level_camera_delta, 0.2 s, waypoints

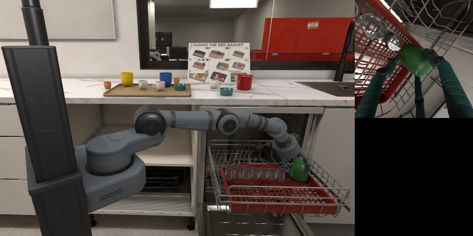R 578 561 887, 57 79 22, 4 -30 95, 76. Base. Camera 958, 0 33 94, 100 0 0

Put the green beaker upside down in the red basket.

R500513500500500500491 B500500500
